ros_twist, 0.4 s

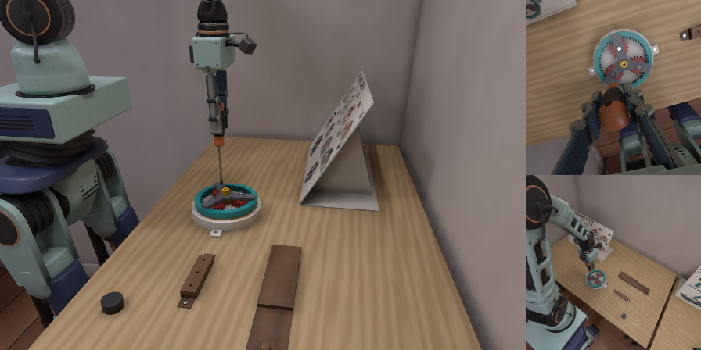R 347 96 219, 0 1 -100, -5 -100 -1, 31. Base. Camera 600 -701 466, -17 89 -42, 98 19 -1

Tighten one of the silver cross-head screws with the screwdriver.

twist: {linear: {x: 0.000, y: -0.002, z: -0.008}, angular: {x: 0.00, y: 0.00, z: 0.00}}
gripper: {position: 0.020}
cmd_vel: {linear: {x: 0.000, y: 0.000}, angular: {z: 0.000}}
